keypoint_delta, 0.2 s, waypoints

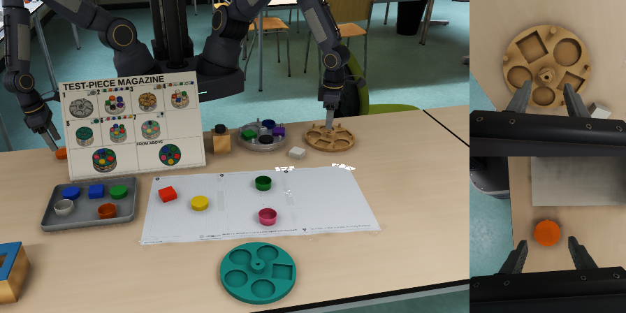R -618 665 1181, 21 98 5, 24 0 -97, 63. L 302 649 1244, 0 100 0, -28 0 -96, 50. Base. Camera 722, -2 53 85, 100 3 0

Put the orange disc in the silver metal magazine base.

R503509500500499506503499498 L500500500 B500500500
